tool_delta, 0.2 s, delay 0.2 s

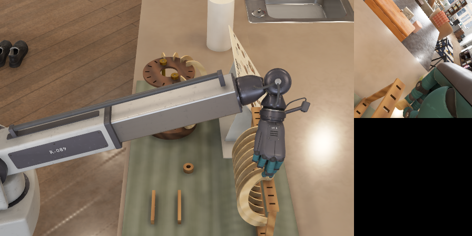R 220 1019 984, -16 99 0, -1 0 -100, 0, tips 15 41 121, 23 56 122, 6 56 122, -8 28 64, -17 31 57. Base. Camera 2233, -1 65 76, 100 1 0

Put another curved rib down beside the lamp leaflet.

R492500499t501509496i499495499m500495498r500500499l500500501
